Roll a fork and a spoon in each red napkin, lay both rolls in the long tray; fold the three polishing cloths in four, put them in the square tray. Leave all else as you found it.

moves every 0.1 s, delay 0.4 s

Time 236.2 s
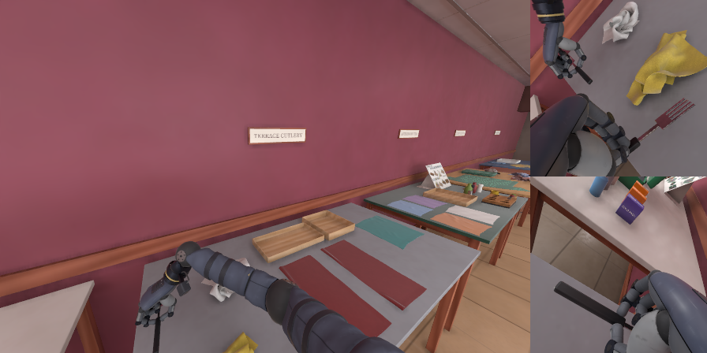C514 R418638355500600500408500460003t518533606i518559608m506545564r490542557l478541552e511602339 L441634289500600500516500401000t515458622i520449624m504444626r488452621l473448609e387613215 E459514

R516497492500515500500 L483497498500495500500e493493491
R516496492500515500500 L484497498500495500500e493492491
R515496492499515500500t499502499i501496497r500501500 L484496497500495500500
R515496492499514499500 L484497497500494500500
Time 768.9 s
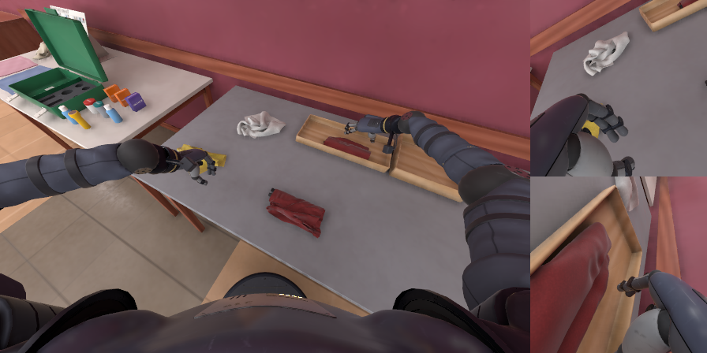C554 R603636403521587545414495551096t515488623i524605625m506607626r490540566l478539559e608574296 L451618335517598494468500405025t515473624i523433625m506433625r490460566l479461560e366557274 E500554

hold
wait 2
R500499501
hold
hold
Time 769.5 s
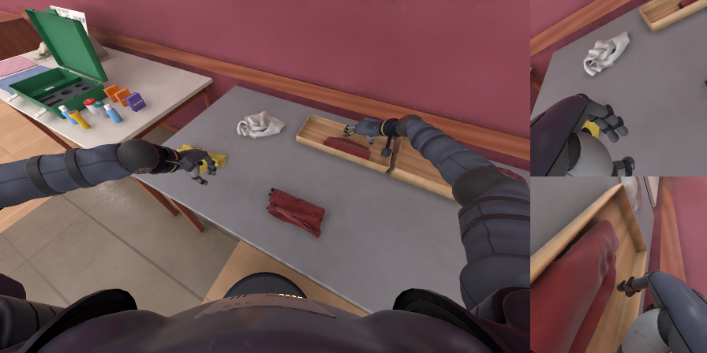C554 R603639403522586546414495551096t515488623i524605625m506607626r490540566l478539559e607576296 L451618335517598494468500405025t515473624i523433625m506433625r490460566l479461560e366557274 E500554

hold
R498500501
R496501503
R494501505
R494501505
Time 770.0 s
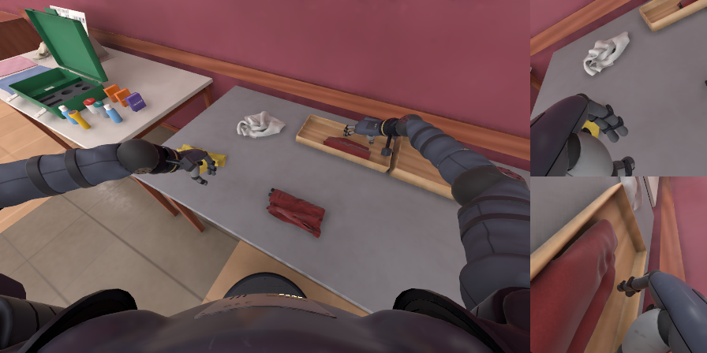C554 R604638403522586545414495551096t515488623i524605625m506607626r490540566l478539559e606576296 L451618335517598494468500405025t515473624i523433625m506433625r490460566l479461560e366557274 E500554

R494501505
R493502504
R493503500e501496501
R494504496e506496497
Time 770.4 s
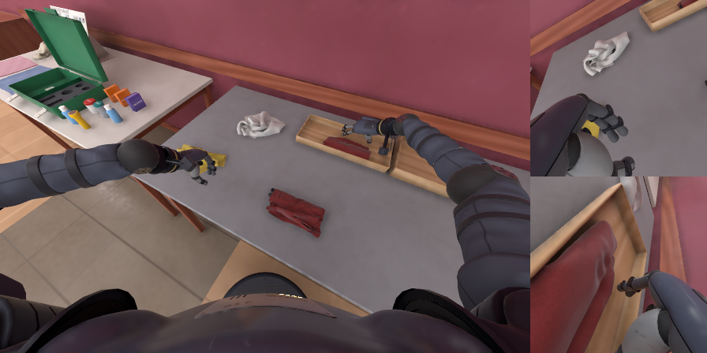C554 R602639405522586546414495551096t515488623i524605625m506607626r490540566l478539559e605576298 L451618335517598494468500405025t515473624i523433625m506433625r490460566l479461560e366557274 E500554

R496502494e508499494
R496501492e510499492
R495500492e510498492
R496499492e509498492
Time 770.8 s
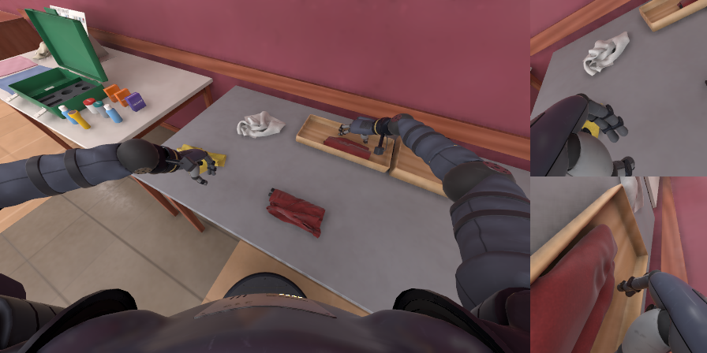C554 R598640406522586545414495551096t515488623i524605625m506607626r490540566l478539559e603576299 L451618335517598494468500405025t515473624i523433625m506433625r490460566l479461560e366557274 E500554

R496500491
R496500492
R495500492
R496499492
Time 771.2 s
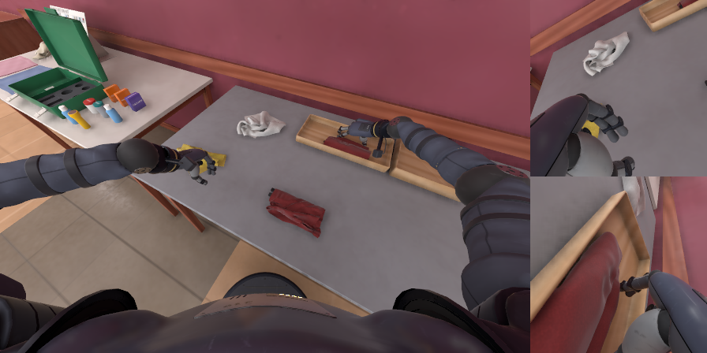C554 R596640403522586546414495551096t515488623i524605625m506607626r490540566l478539559e607575296 L451618335517598494468500405025t515473624i523433625m506433625r490460566l479461560e366557274 E500554

R497500493
R498500496
hold
hold
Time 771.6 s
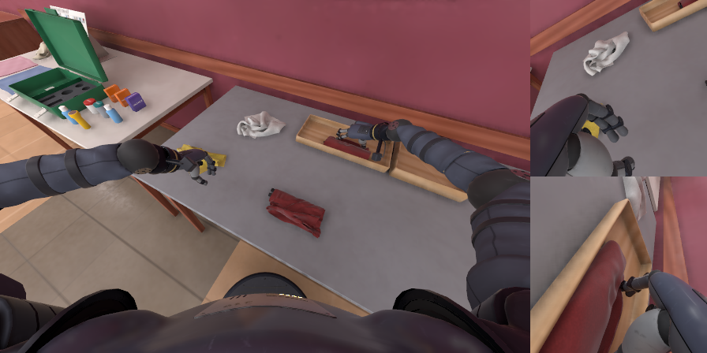C554 R594640399522586546414495551096t515488623i524605625m506607626r490540566l478539559e611574293 L451618335517598494468500405025t515473624i523433625m506433625r490460566l479461560e366557274 E500554

R500500500
hold
hold
R501500502
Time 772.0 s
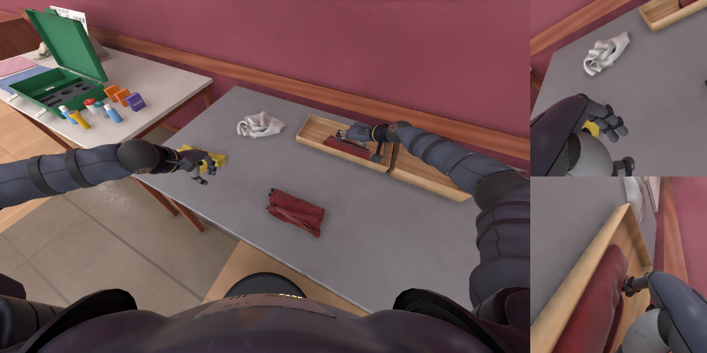C554 R594640398522586546414495551096t515488623i524605625m506607626r490540566l478539559e612574291 L451618335517598494468500405025t515473624i523433625m506433625r490460566l479461560e366557274 E500554

R503499505
R504498508
R505498510
R506498510
R505498510
R506498511
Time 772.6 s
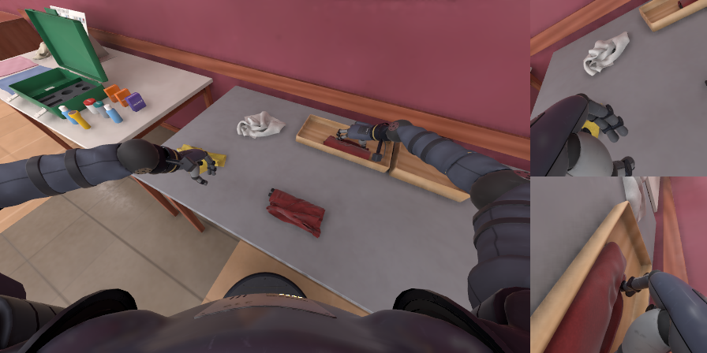C554 R595640399522586546414495551096t515488623i524605625m506607626r490540566l478539559e611574292 L451618335517598494468500405025t515473624i523433625m506433625r490460566l479461560e366557274 E500554

R505499510
R504500507
R503500505
hold
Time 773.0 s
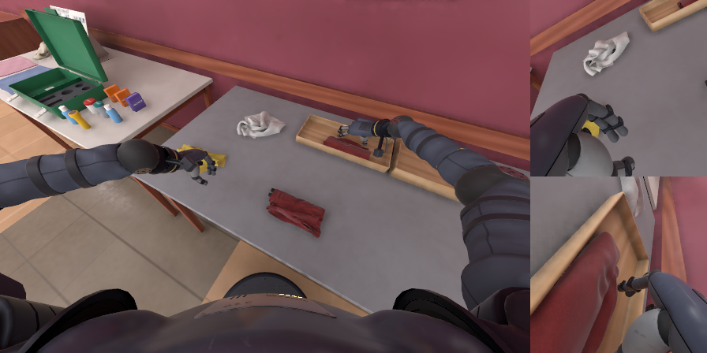C554 R597639404521586545414495551096t515488623i524605625m506607626r490540566l478539559e607575296 L451618335517598494468500405025t515473624i523433625m506433625r490460566l479461560e366557274 E500554

hold
hold
R499500500t500508502i500491501m500491500
R499501500t500511502i500488501m500488500
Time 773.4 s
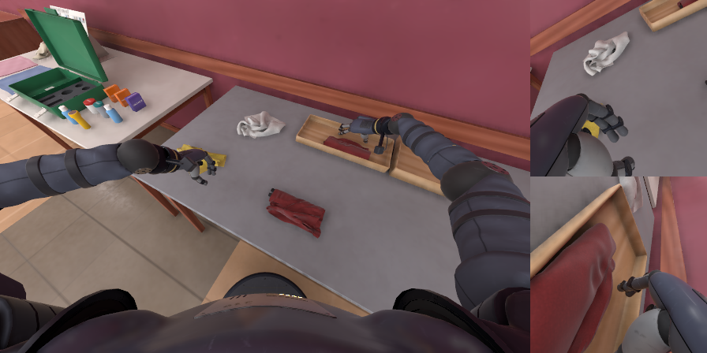C554 R599639407522586545414495551096t515488623i524605625m506607626r490540566l478539559e602576300 L451618335517598494468500405025t515473624i523433625m506433625r490460566l479461560e366557274 E500554

R499501500t500512501i500488500m500489500
R498501500t500510500i500491500m500489500
R498501500t500509500i500490500m500488500
R498501500t500510500i500489500m500488500
Rt500510500i500490500m500488500
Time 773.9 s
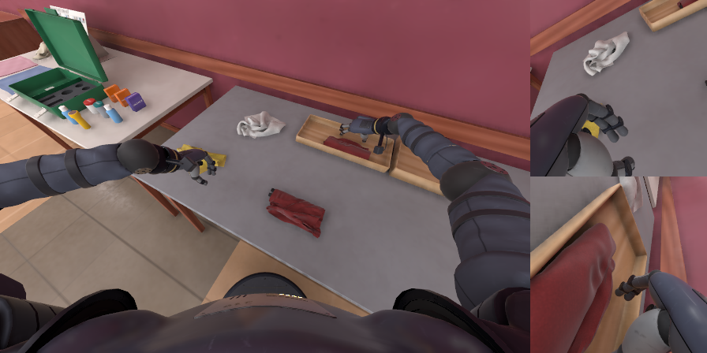C554 R599639407522586546414495551083t515497625i524594626m506597626r490540566l478539559e602576300 L451618335517598494468500405025t515473624i523433625m506433625r490460566l479461560e366557274 E500554

Rt500509500i500489500m500488500
Rt500509500i500488500m500487500
Rt500509500i500494500m500494500
hold
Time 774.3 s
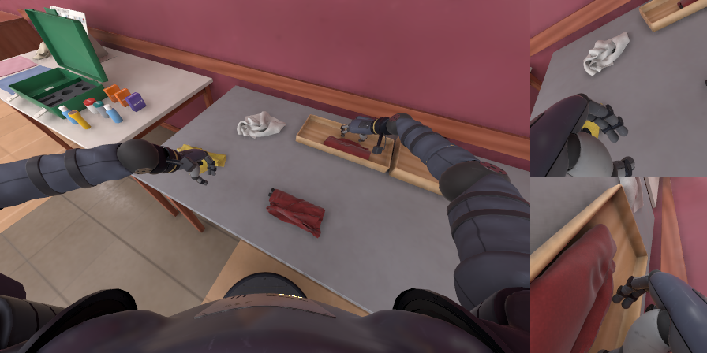C554 R598640407522586546414495551057t515509625i524581626m506582626r490540566l478539559e602576300 L451618335517598494468500405025t515473624i523433625m506433625r490460566l479461560e366557274 E500554

R499500498t500504499i500496499m500496499r500500499
R498501496t500504500i500498500m500498500r500501500
R498501494t500504499i500497499m500498499
R497500493t501509498i499496499m500497499r500500498l501500498
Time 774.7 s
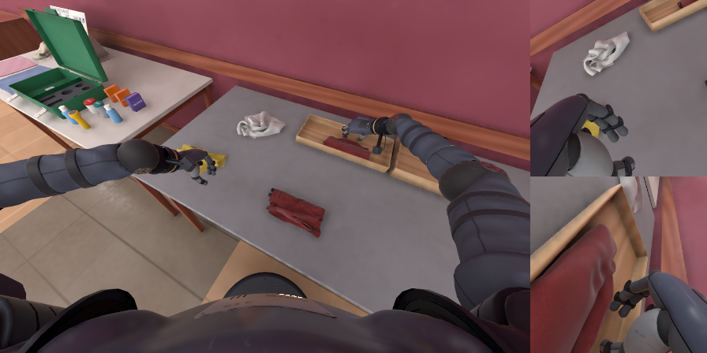C554 R598640407522586546414495551034t515520625i524570626m506570626r490540566l478539559e602576300 L451618335517598494468500405025t515473624i523433625m506433625r490460566l479461560e366557274 E500554

R496500492t500501500i500501500m500501500r500499500l501500500
R495500492r500500501
R496499492m500502501
R496499492
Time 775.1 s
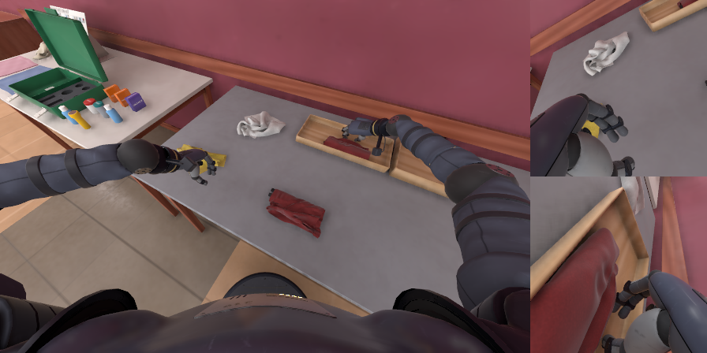C554 R597640405522586546414495551026t515526624i524566625m506567625r490541566l478539559e604576298 L451618335517598494468500405025t515473624i523433625m506433625r490460566l479461560e366557274 E500554

R496500492
R495500492e508493495
R496500493
R498500495
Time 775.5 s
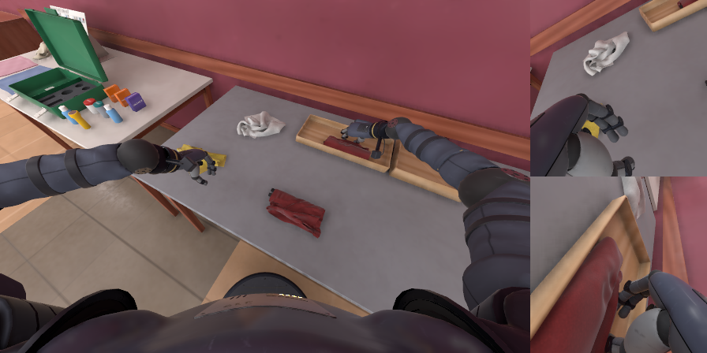C554 R595640402522586546414495551027t515526624i524568625m506568625r490540566l479539559e608575295 L451618335517598494468500405025t515473624i523433625m506433625r490460566l479461560e366557274 E500554

R499500497
hold
hold
R500499501
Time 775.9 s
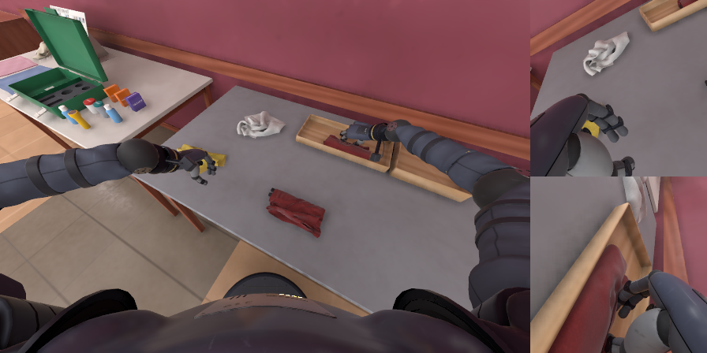C554 R593640398522586546414495551027t515526624i524568625m506568626r490540566l479539559e612573292 L451618335517598494468500405025t515473624i523433625m506433625r490460566l479461560e366557274 E500554

R502496505
R505492509500501500500
R504486509499505503500
R502482507499510505500
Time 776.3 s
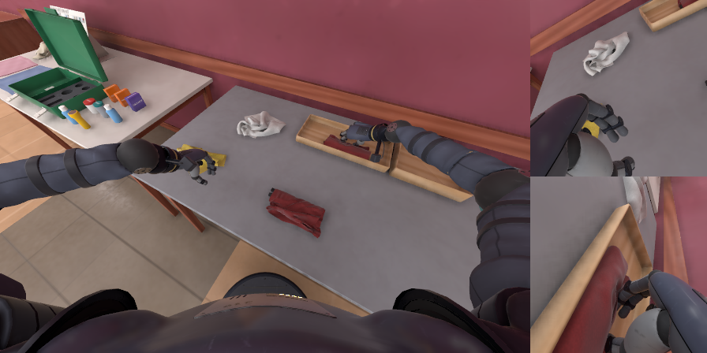C554 R593640398522586546414495551027t515526624i524568625m506568626r490540566l479539559e612573292 L451618335517598494468500405025t515473624i523433625m506433625r490460566l479461560e366557274 E500554

R501480504499512506500
R500480502499513507500
R499481501499514507500
R498483500498514507500
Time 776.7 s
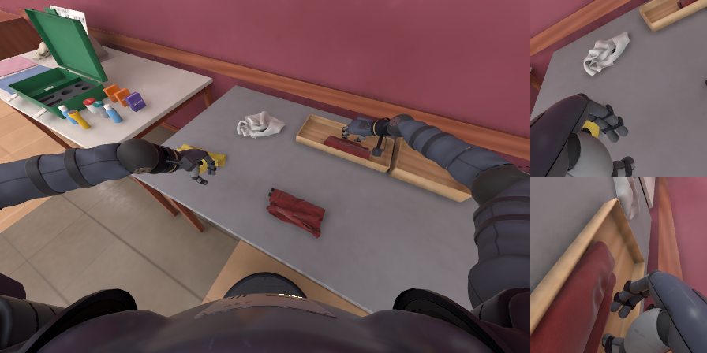C554 R594635401522587544417493556027t515526624i524568625m506568626r490540566l479539559e611572294 L451618335517598494468500405025t515473624i523433625m506433625r490460566l479461560e366557274 E500554

R497487499498514507500
R496490498498514506500e502478500
R497491497498514506500
R496492497498514506500
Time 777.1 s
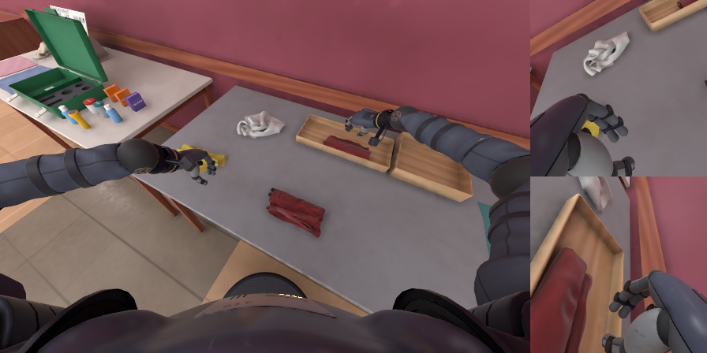C554 R594627402521590538431486571027t515526624i524568625m506568626r490540566l479539559e613565293 L451618335517598494468500405025t515473624i523433625m506433625r490460566l479461560e366557274 E500554

R496493496497514506500
R497492496497515506500
R497491497498515506500
R496491497498514506500
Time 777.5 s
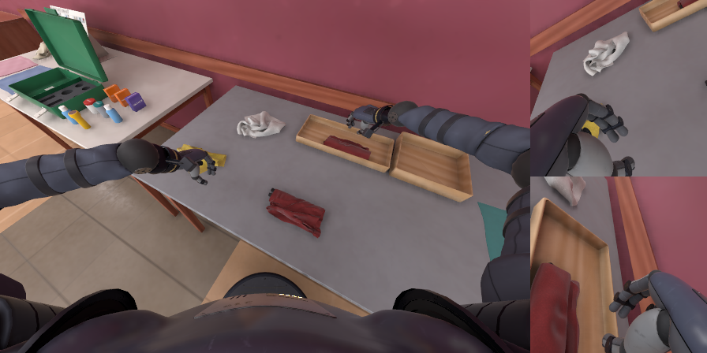C554 R593623401519593531450483585027t515526624i524568625m506568626r490540566l479539559e614556293 L451618335517598494468500405025t515473624i523433625m506433625r490460566l479461560e366557274 E500554

R497492497498514506500
R497492497498514506500
R496492497498514506500e500495501
R497491497498514506500e498493502
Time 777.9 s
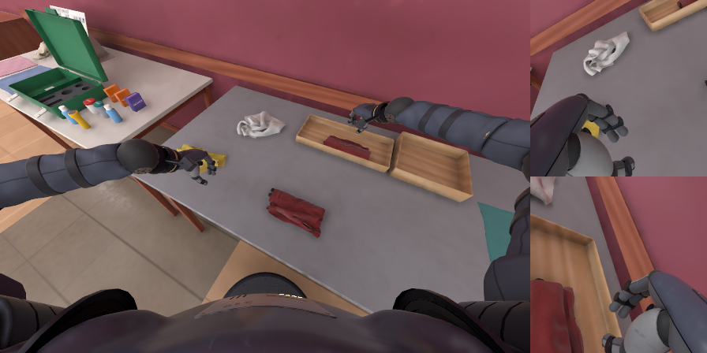C554 R591619399517596523471482594027t515526624i524568625m506568626r490540566l479539559e615553293 L451618335517598494468500405025t515473624i523433625m506433625r490460566l479461560e366557274 E500554

R496491497498514506500
R497492497498514506500
R497494497498511504500
R498496498498506503500
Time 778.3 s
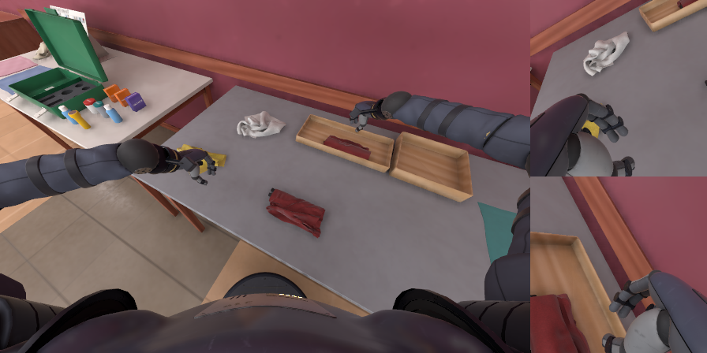C554 R589616397512598517494483598027t515526624i524568625m506568626r490540566l479539559e615552293 L451618335517598494468500405025t515473624i523433625m506433625r490460566l479461560e366557274 E500554

R499498499499503501500
R500499500500501500500
hold
hold
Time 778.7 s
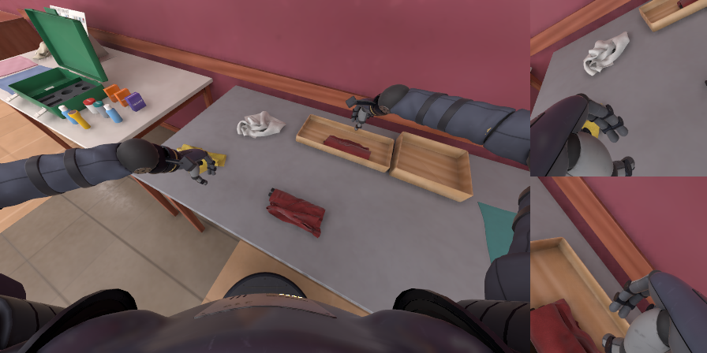C554 R588613396507599513513486598027t515526624i524568625m506568626r490540566l479539559e614550294 L451618335517598494468500405025t515473624i523433625m506433625r490460566l479461560e366557274 E500554

R493500493500502501500t500496500i500504500m500504500
R484500484499503502500t500488500i500512500m500512500
R477500477499504502500t500480500i500519500m500519500
R474500473499506502500t500480500i500519500m500519500
R471500472498506502500
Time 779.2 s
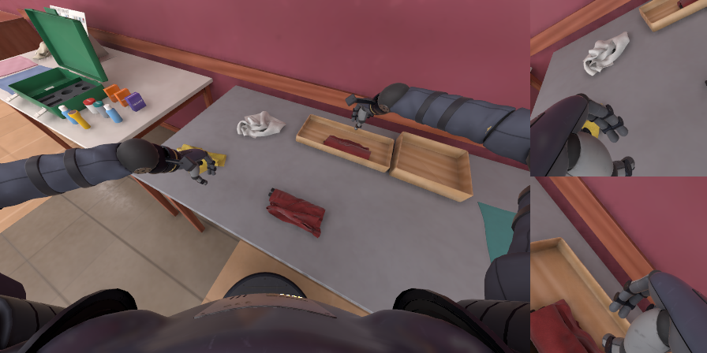C554 R588612396507599512515487598027t515526624i524568625m506568626r490540566l479539559e614550294 L451618335517598494468500405025t515473624i523433625m506433625r490460566l479461560e366557274 E500554

R471500472498506502500e499496501
R471501471498506503500
R471500471498506503500
R471501471498506503500
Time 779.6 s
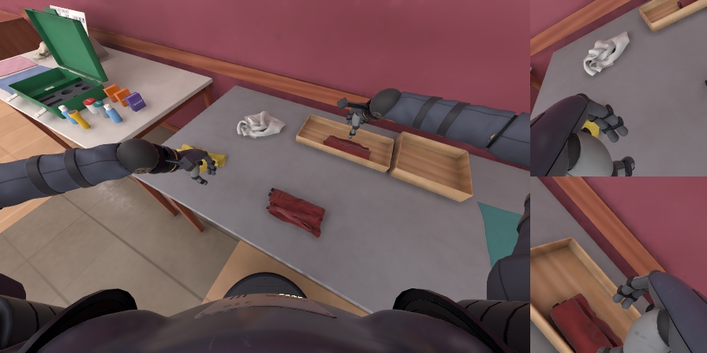C554 R579612387505599511522488597064t515507625i524587626m506587626r490540566l479539559e616550292 L451618335517598494468500405025t515473624i523433625m506433625r490460566l479461560e366557274 E500554

R471501472498505502500
R471502472498505502500
R472504472498505502500e490500510
R472507471498504502500e489499511
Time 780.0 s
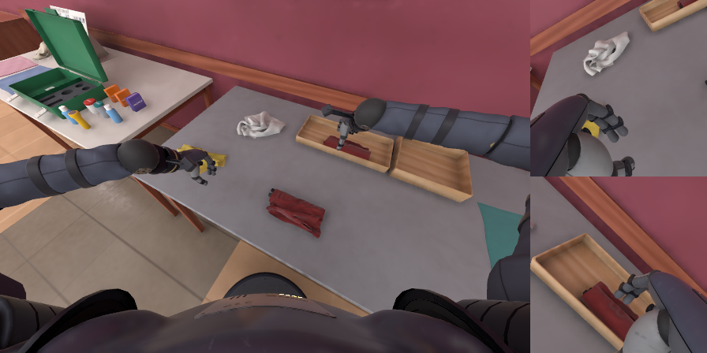C554 R565613374502600509531491595075t515501625i524592625m506592626r490540566l479539559e616550292 L451618335517598494468500405025t515473624i523433625m506433625r490460566l479461560e366557274 E500554

R473508471498503501500
R473509471498503501500
R473509471498503501500
R473509471498503501500
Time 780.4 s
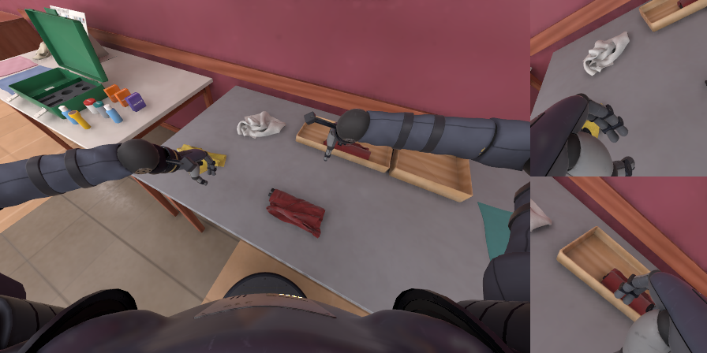C554 R552614361499600507539494592075t515501625i524592625m506592626r490540566l479539559e613550296 L451618335517598494468500405025t515473624i523433625m506433625r490460566l479461560e366557274 E500554

R472510472498503501500
R473511472499502501500e477508516
R474513472499502500500
R475517474498502499500
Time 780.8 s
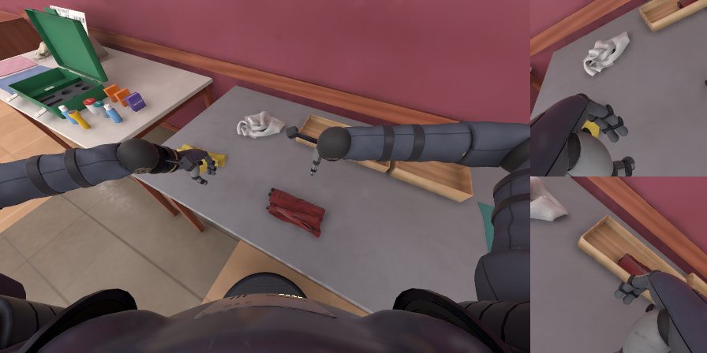C554 R540617348497600505544497590075t515501625i524592625m506592626r490540566l479539559e607552301 L451618335517598494468500405025t515473624i523433625m506433625r490460566l479461560e366557274 E500554

R477520476498501499500
R483517482499500498500
R489512488
R495506494
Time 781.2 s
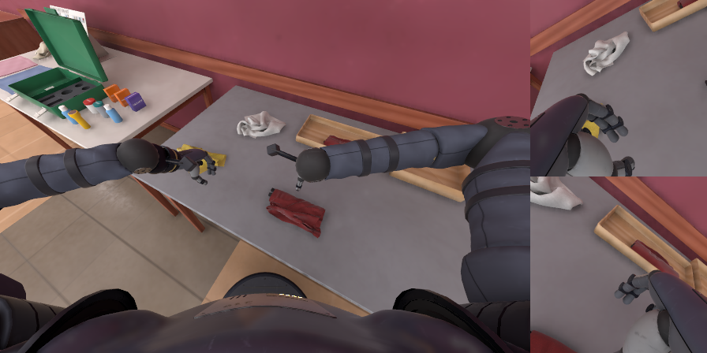C554 R528622335496600503548499588075t515501625i524592625m506592626r490540566l479539559e597557308 L451618335516598494468500405025t515473624i523433625m506433625r490460566l479461560e366557274 E500554

R499502498499500500500
hold
hold
R500503500
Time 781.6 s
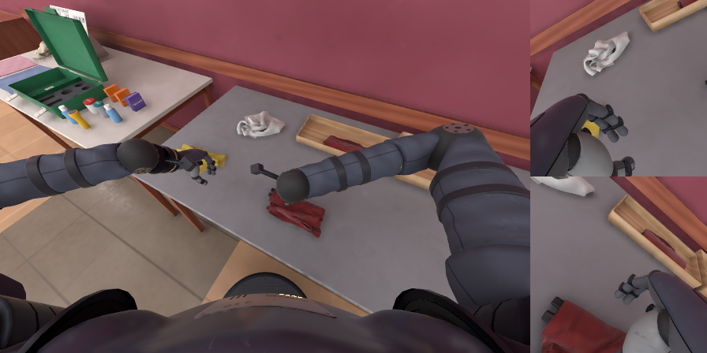C554 R520629327499600502548499588075t515501625i524592625m506592626r490540566l479539559e587564313 L451618335517598494468500405025t515473624i523433625m506433625r490460566l479461560e366557274 E500554

R500508500
R500512500
R501514500e497504500
R501514500500500499500
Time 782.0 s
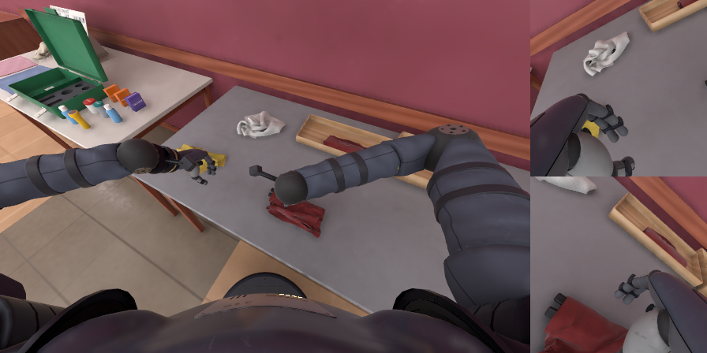C554 R520630327499600501548500588075t515501625i524592625m506592626r490540566l479539559e586564313 L451618335517598494468500405025t515473624i523433625m506433625r490460566l479461560e366557274 E500554

R500514500
R500515500
R501514500
R500511500
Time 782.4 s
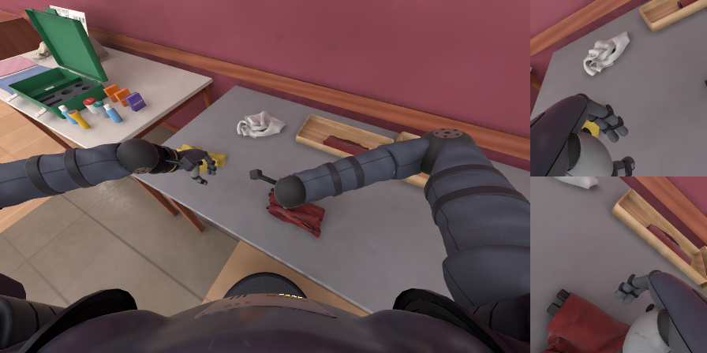C554 R520635327499600501548500588075t515501625i524592625m506592626r490540566l479539559e585567313 L451618335517598494468500405025t515473624i523433625m506433625r490460566l479461560e366557274 E500554

R500507500499500500500
R500503500
hold
hold
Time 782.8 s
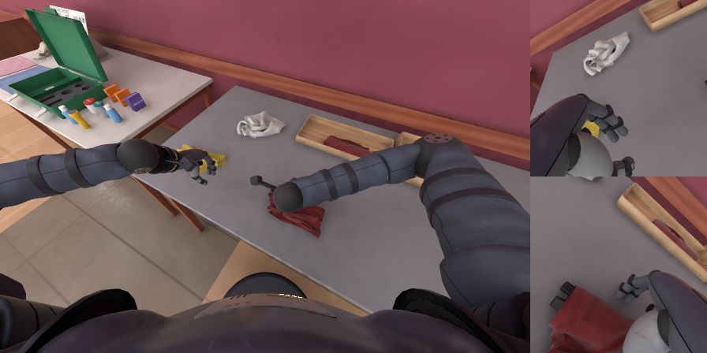C554 R520641327500600501548499588075t515501625i524592625m506592626r490540566l479539559e585570312 L451618335517598494468500405025t515473624i523433625m506433625r490460566l479461560e366557274 E500554

hold
hold
Rt500504500i500495500m500495500
hold
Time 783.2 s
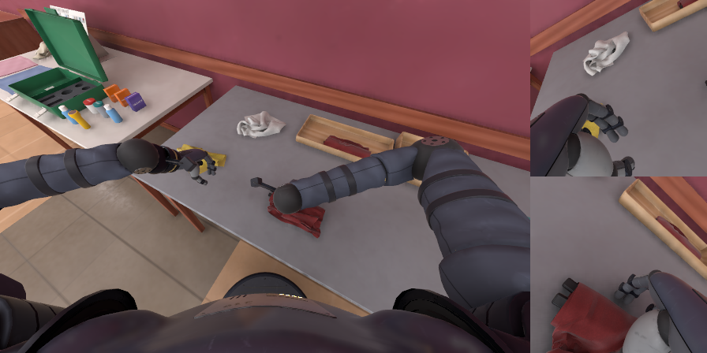C554 R520643327500600500548500588075t515501625i524592625m506592626r490540566l479539559e584571312 L451618335517598494468500405025t515473624i523433625m506433625r490460566l479461560e366557274 E500554

Rt500504500i500495500m500495500
Rt500504500i500495500m500495500
Rt500504500i500495500m500495500
Rt500504500i500495500m500495500
Rt500504500i500495500m500495500
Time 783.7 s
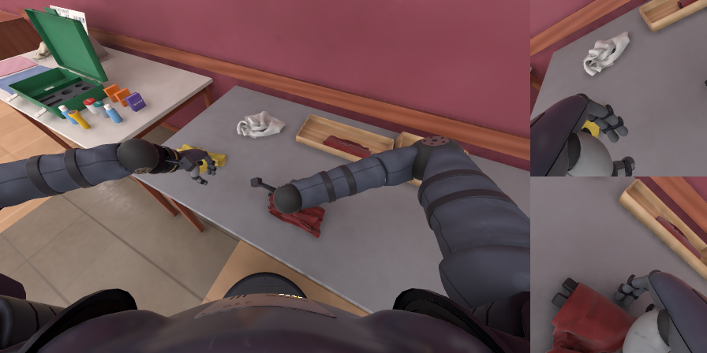C554 R520643327500600500548500588068t515504624i524587625m506588626r490540566l479539559e584571312 L451618335517598494468500405025t515473624i523433625m506433625r490460566l479461560e366557274 E500554

Rt500504500i500495500m500495500
Rt500504500i500495500m500494500
Rt500505500i500495500m500494500
Ri500495500m500494500
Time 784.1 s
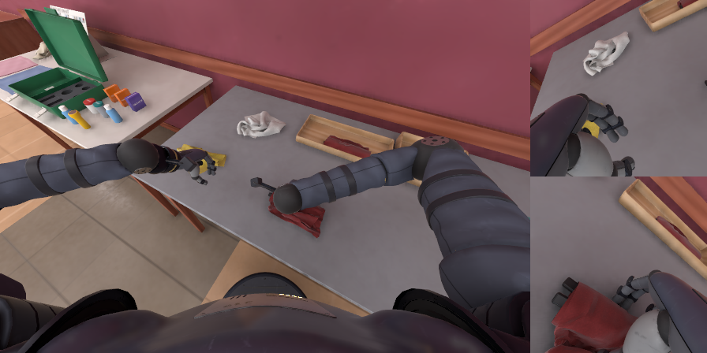C554 R520643327500600500548500588058t515509624i524581625m506582626r490540566l479539559e584571312 L451618335517598494468500405025t515473624i523433625m506433625r490460566l479461560e366557274 E500554

Rt500505500i500495500m500494500
Rt500505500i500495500m500494500
Rt500505500i500494500m500494500
Rt500505500i500494500m500494500
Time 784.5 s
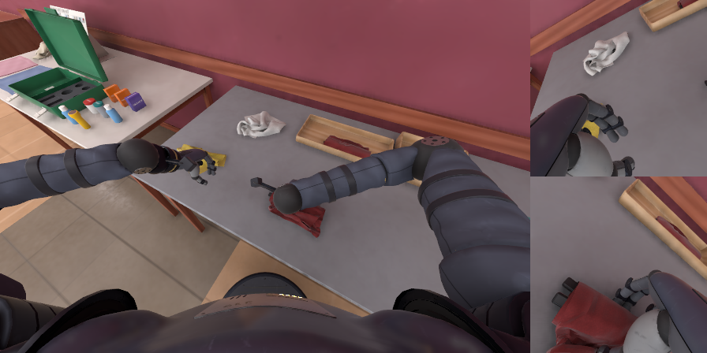C554 R520643327500600500548500588046t515513624i524575626m506574626r490540566l479539559e584571312 L451618335517598494468500405025t515473624i523433625m506433625r490460566l479461560e366557274 E500554

Rt500506500i500494500m500494500
Rt500506500i500494500m500493500
Rt500506500i500494500m500493499
Rt500507500i500493500m500493499
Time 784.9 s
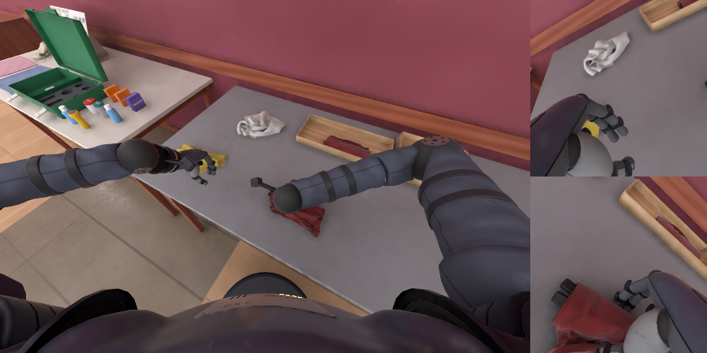C554 R520643327500600500548500588036t515517625i524569626m506567626r490540566l479539559e584571312 L451618335517598494468500405025t515473624i523433625m506433625r490460566l479461560e366557274 E500554

Rt500508499i500493499m500493499
Rt500508499i500492499m500494499
Rt500504499i499492499m500493499
Ri499492499m500493499
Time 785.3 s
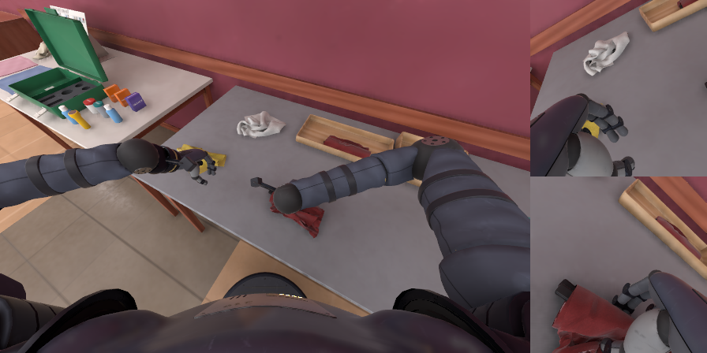C554 R520643327500600500548500588025t515521625i524562626m506561626r490540566l479539559e584571312 L451618335517598494468500405025t515473624i523433625m506433625r490460566l479461560e366557274 E500554

R500500500i499497499m500492499
Ri499499499m499492499
R500500499t501510498i499495498m499495497r500500499
R500499499t502515498i499492498m499494496r500500497l500500498
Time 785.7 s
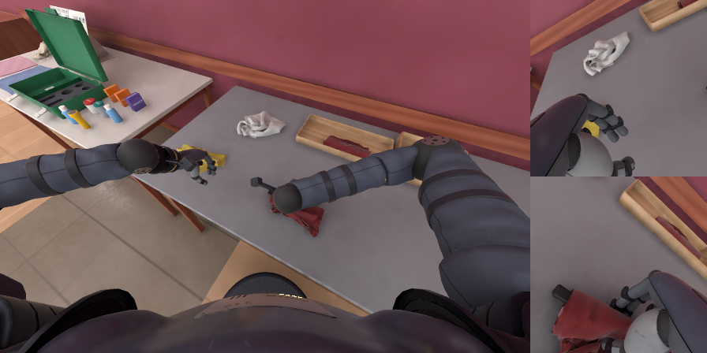C554 R520643327500600500548500588020t514522625i525557627m507557627r490540566l479539559e584571312 L451618335517598494468500405025t515473624i523433625m506433625r490460566l479461560e366557274 E500554

Rt502519496i498490497m499492494
R500499500r500500497l500500497
R500499500t502519496i498490497m499491496r500500497
Rr500500497l501501498
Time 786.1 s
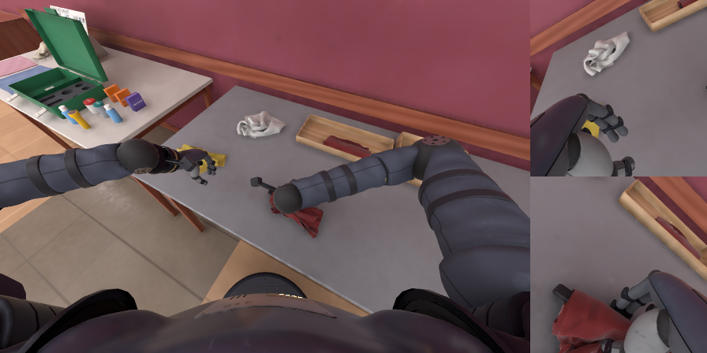C554 R520643327500600500548500588018t514521625i524555626m507554627r490540566l479539559e584571312 L451618335517598494468500405025t515473624i523433625m506433625r490460566l479461560e366557274 E500554

Rr500500497l501501498
Rm500490496r500500497l500501498
Rt502520496l500500498
Rm499490495r500501497l500500498
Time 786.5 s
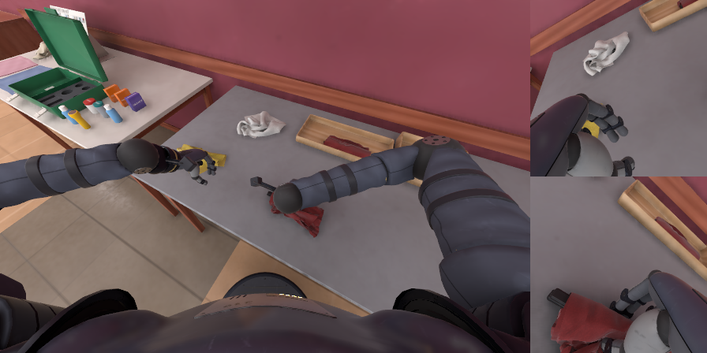C554 R520642327500600500548500588017t515522625i525554626m506554626r490540562l479540556e585571312 L451618335517598494468500405025t515473624i523433625m506433625r490460566l479461560e366557274 E500554

Ri497490497l500501498
Rm498489495
Rt502521495r499501499l500501499
Ri496490496
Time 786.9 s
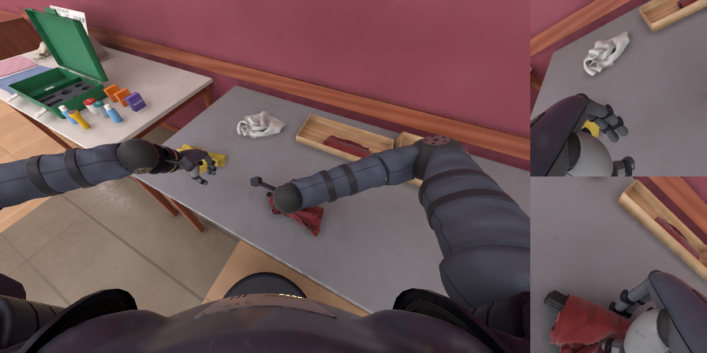C554 R520642327500600500548500588017t515522625i525554626m508554627r491540559l479540553e585571312 L451618335517598494468500405025t515473624i523433625m506433625r490460566l479461560e366557274 E500554

Rr499501499
Rr500501499
hold
hold
